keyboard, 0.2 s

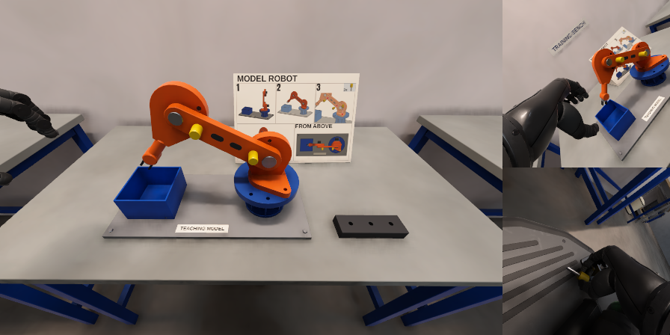R 118 961 -100, 8 99 -13, 84 0 54, 14, tips 15 34 123, 23 63 125, 6 63 125, -9 40 60, -21 40 54. L -303 144 196, 18 90 39, -39 43 -82, 60, tips 15 -9 124, 21 -84 125, 5 -84 125, -12 -85 121, -27 -87 109. Base. Head 0 29. Camera 1230, 0 66 75, 100 0 0

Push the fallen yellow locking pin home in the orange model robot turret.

R> r1 x14 thumb -1 -4 2 index 0 2 1 middle 0 2 1 ring 0 0 -2 little 0 1 -1 L> x1
